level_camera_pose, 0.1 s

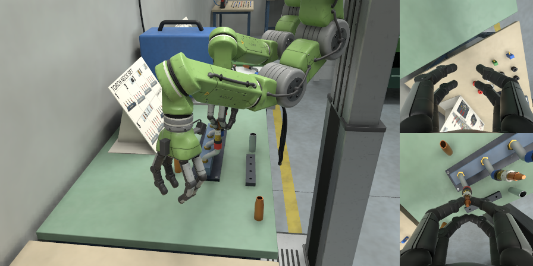R 58 465 968, 0 100 0, 57 0 82, 5, tips 18 -8 146, 18 13 146, -18 10 144, -18 0 144. L -59 451 617, -5 100 -6, 79 0 -61, 34, tips 18 25 147, 18 -25 146, -18 -25 146, -18 25 146. Base. Camera 652, -1 45 89, 100 3 0
R515616492500600500557500582005t500500500i500500500m500500500r500500500 L485613404495600494579500439034t500500500i500500500m500500500r500500500 B500500500

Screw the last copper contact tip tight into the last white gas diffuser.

R514617491500600500572500569000t500515493i500476488m500484492r500516491 Lm500501500r500499500
